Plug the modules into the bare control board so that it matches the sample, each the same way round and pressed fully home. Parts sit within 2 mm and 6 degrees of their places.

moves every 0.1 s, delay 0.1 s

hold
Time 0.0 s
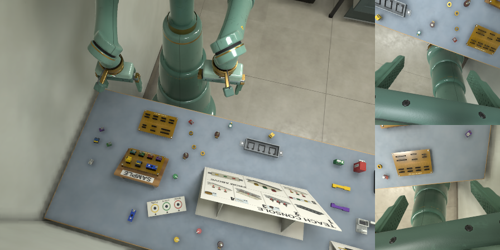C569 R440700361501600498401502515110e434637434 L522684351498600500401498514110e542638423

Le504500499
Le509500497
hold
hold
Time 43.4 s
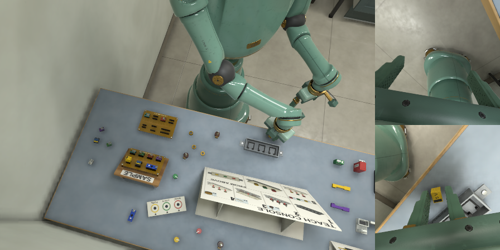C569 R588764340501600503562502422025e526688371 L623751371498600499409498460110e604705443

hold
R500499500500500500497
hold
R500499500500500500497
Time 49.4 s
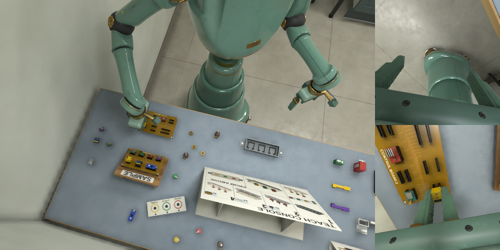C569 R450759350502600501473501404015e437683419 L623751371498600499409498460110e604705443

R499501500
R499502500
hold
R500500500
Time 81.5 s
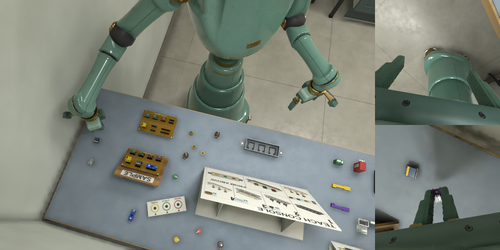C569 R404755346498600497468502595015e438685410 L623751371498600499409498460110e604705443

R530490503500507499500
R533496504500508499500
R535498503500508499500
R535499503500508500500
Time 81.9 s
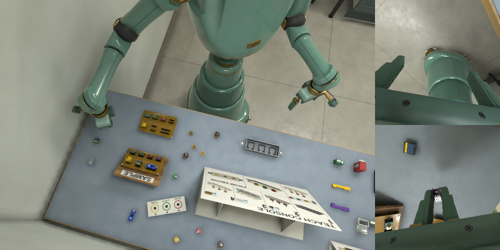C569 R416750347498600497478502598015e441687416 L623751371498600499409498460110e604705443

R535500504500508500500
R534501506500508499500
R534501506500508499500e515509509
R534500506500508499500e516509508
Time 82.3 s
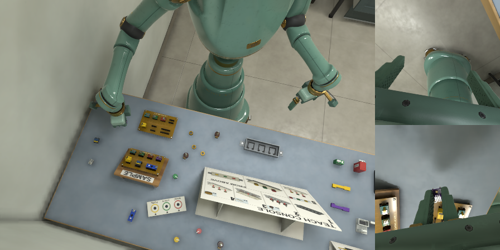C569 R430750349498600497490503599015e446690421 L623751371498600500409498460110e604705443

R535500505500508500500e516509507
R535501505500508500500e516508506
R535501504500508500500e517509505
R536500504500508499500
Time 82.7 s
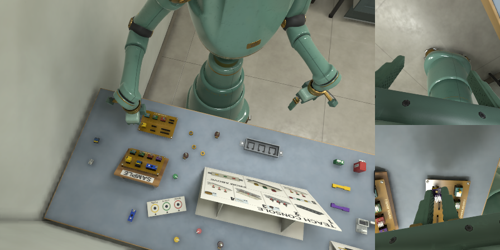C569 R445751352498600497502503600015e453694425 L623751371498600499409498460110e604705443

R536500504500508499500
R535500504500508500500
R535501504500508500500
R534502504500508500500
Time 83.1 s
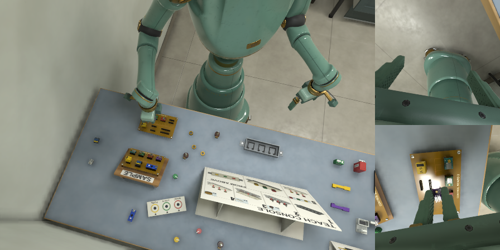C569 R460751353498600497515503599015e461698427 L623751371498600499409498460110e604705443

R531505503500507500500
R525510503500505500500
R519515503500504499500
R511514502
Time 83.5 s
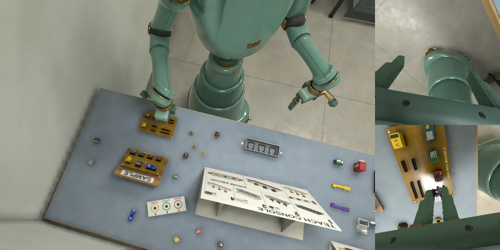C569 R473753355497600498525503597015e470701428 L623751371498600499409498460110e604705443

R505510501500501500500
R502506501
hold
hold
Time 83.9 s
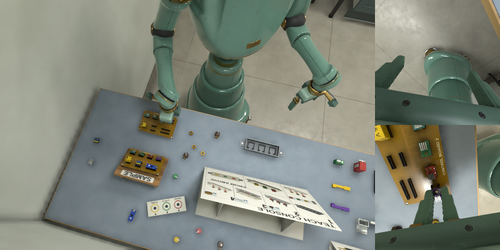C569 R477758355498600498527503596015e472701428 L623751371498600499409498460110e604705443

R499499500
hold
hold
R500500499
R500501499
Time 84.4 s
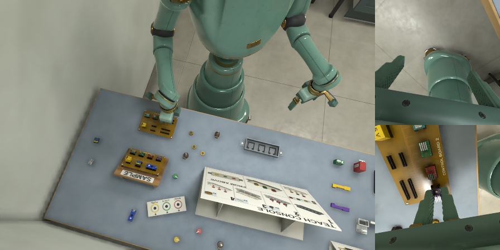C569 R477758355498600498527503596015e472701428 L623751371498600499409498460110e604705443

R501502498499500500500
R501501498
hold
R500500499
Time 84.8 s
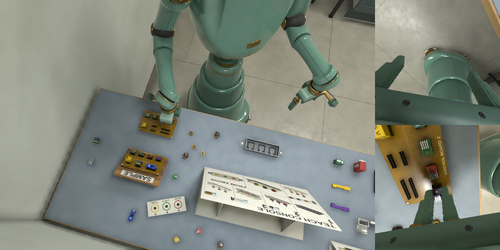C569 R477759355498600497527504596015e472701428 L623751371498600499409498460110e604705443

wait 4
R500500501
hold
R500501501500501500500
hold
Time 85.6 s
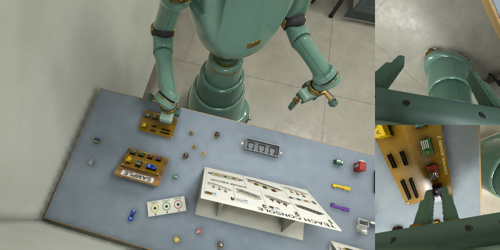C569 R477759355498600497527504596015e472701428 L623751371498600499409498460110e604705443

hold
hold
R500500500501499501500
hold
R500501500
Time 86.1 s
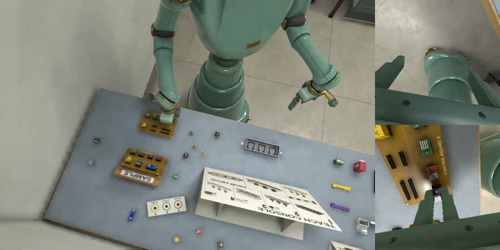C569 R477759355497600498527503596015e472702428 L623751371498600499409498460110e604705443

R500501500
R500501500
R500502500
hold
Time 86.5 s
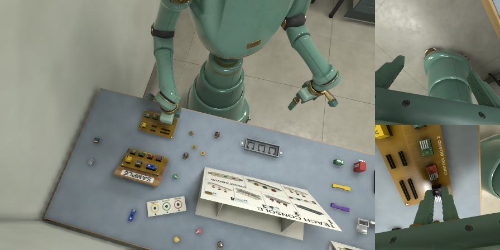C569 R477759355497600498527503596015e472702428 L623751371498600499409498460110e604705443

R500502500
R500500500
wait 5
R500501500
R500503500
R500506500
R500506500
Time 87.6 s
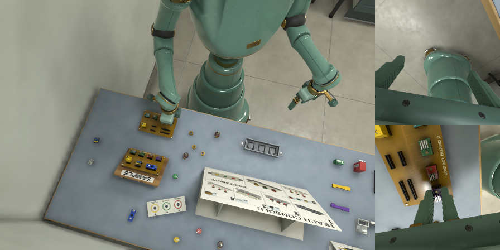C569 R477760355497600498527503596015e472702427 L623751371498600499409498460110e604705443

R500505500
R500504500
R500504500
R500505500
R500506500
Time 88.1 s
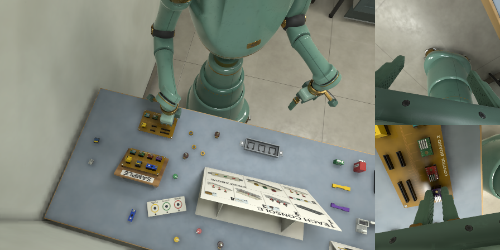C569 R477761355497600498527503596015e472702427 L623751371498600499409498460110e604705443

hold
hold
hold
R500506500
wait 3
R499504500
R499503500
R500502499
R500500499
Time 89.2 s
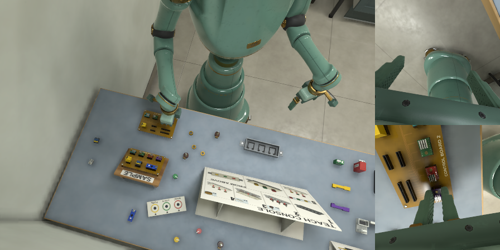C569 R477761355497600498527503596015e472702427 L623751371498600499409498460110e604705443

R501499499
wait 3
R500498499
hold
hold
R500500500500500500500
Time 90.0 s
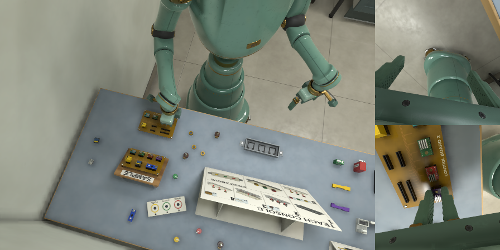C569 R477761355497600498527503596015e473702427 L623751371498600499409498460110e604705443

hold
hold
hold
R500500500500500500521
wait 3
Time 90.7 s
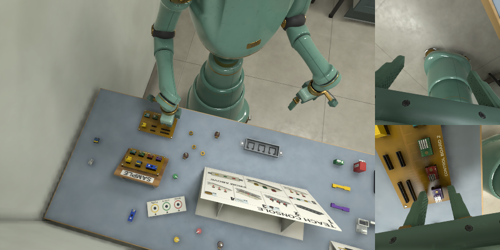C569 R477761355497600498527502596036e473702427 L623751371498600499409498460110e604705443

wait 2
R500494500
R499488500
R496482500
R490479498
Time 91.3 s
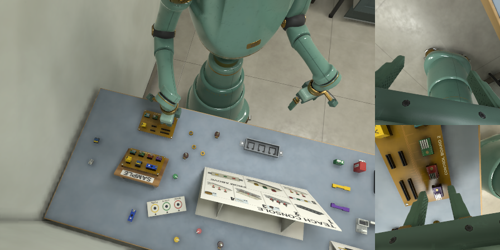C569 R477759355497600498527503596036e473702427 L623751371498600499409498460110e604705443

R481481495
R473486492
R467493491
R464499491
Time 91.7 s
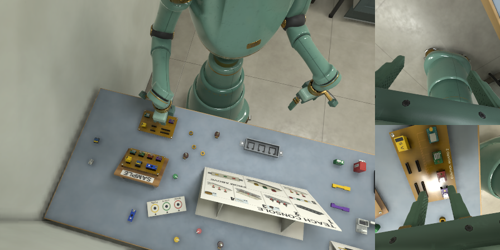C569 R469751353497600498527503596036e471702425 L623751371498600499409498460110e604705443

R462502491500499500500
R461502491
R462500491
R463499491
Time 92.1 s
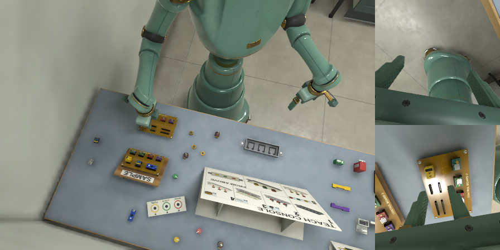C569 R453751349497600499526502597036e462700421 L623751371498600499409498460110e604705443

R463499491500500500500
R462499490
R463501489
R463503488
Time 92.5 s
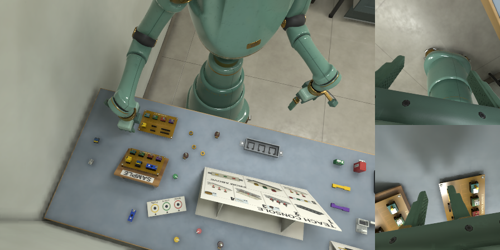C569 R437751345498600499526502597036e455697415 L623751371498600499409498460110e604705443

R464502489500499500500
R463501489
R461502490
R461502490
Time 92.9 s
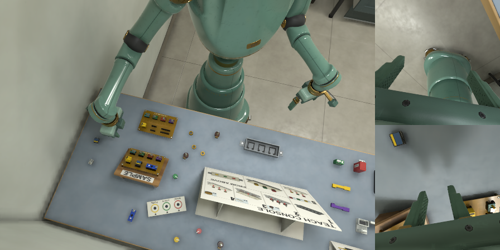C569 R421752340498600499525501597036e448693407 L623751371498600499409498460110e604705443

R463502491
R465504491
R469509491
R474512492
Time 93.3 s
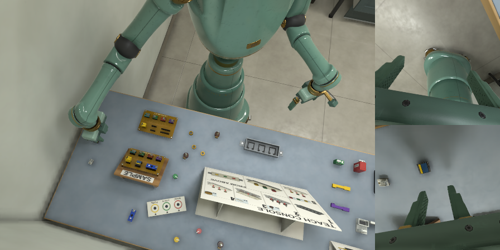C569 R405754336498600499525501597036e442688398 L623751371498600499409498460110e604705443

R482511496
R489509498500499501500
R495505500
hold
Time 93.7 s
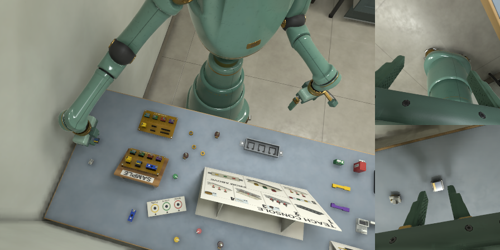C569 R397759333498600499525501597036e440684390 L623751371498600499409498460110e604705443

hold
hold
hold
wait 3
R501501501
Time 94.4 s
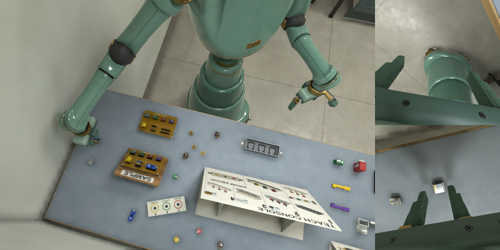C569 R397759333498600499524502597036e440684389 L623751371498600499409498460110e604705443

R501503502
R501506502
R501508502
R500510502
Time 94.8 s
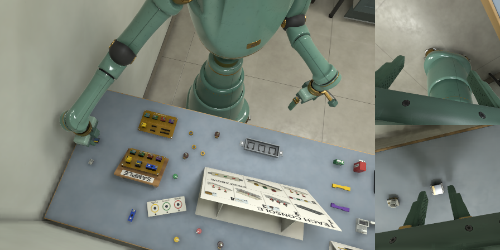C569 R397761334498600499524501597036e440684390 L623751371498600499409498460110e604705443

R500509502
R500506501
R500504500
hold
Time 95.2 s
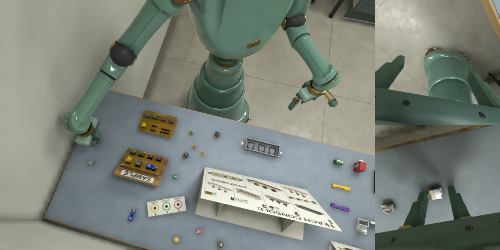C569 R397765335498600499525501597036e441684388 L623751371498600499409498460110e604705443

hold
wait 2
R500500500
hold
hold
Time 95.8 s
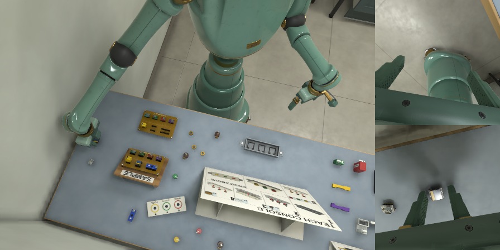C569 R397765334498600499524502597036e441684388 L623751371498600499409498460110e604705443

hold
R500500500500501500497
hold
R500500500500500500497
R500499500
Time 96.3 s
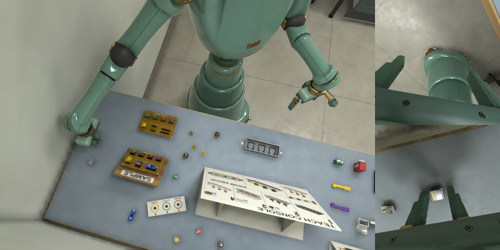C569 R397765334498600499525501597030e441684387 L623751371498600499409498460110e604705443

R500499500500500500497
hold
R500500500500500500497
hold
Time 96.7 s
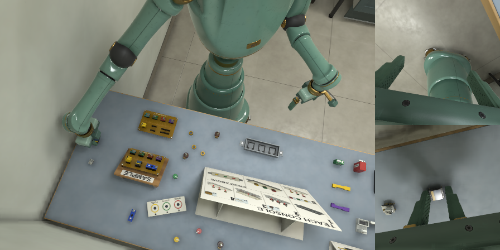C569 R397765334498600499525501597024e441684387 L623751371498600499409498460110e604705443

R500500500500500500497
hold
hold
R501499500
hold
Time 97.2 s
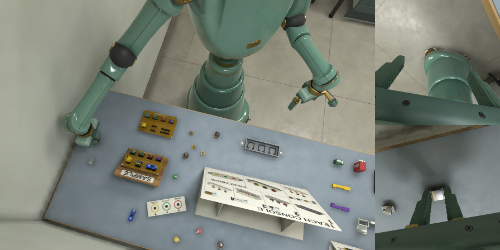C569 R397765334498600499525501597023e441684387 L623751371498600499409498460110e604705443

hold
hold
R500495501500500500490
R501489501500500500490
R504482501500500500490
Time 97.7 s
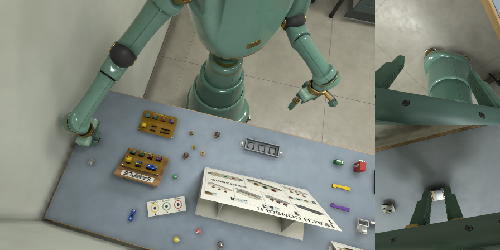C569 R397764334498600499525501597023e441684388 L623751371498600499409498460110e604705443

R508476501
R515475503
R521478504
R526485505
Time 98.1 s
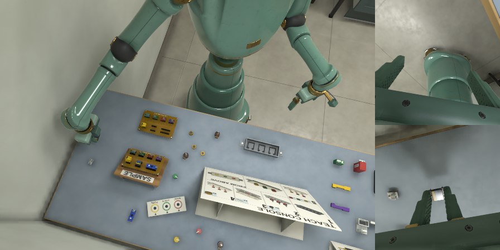C569 R401755335497600499525502597023e441686395 L623751371498600500409498460110e604705443

R530491506
R533496507
R534499508
R535501508
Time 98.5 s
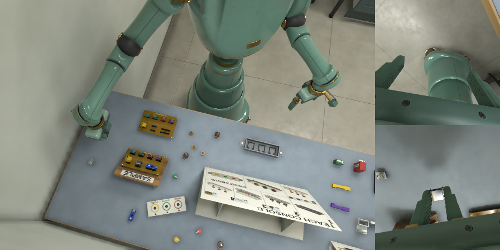C569 R413750337497600499525502597023e445690403 L623751371498600500409498460110e604705443

R536502508500501500500
R536502507
R536502507
R535501508
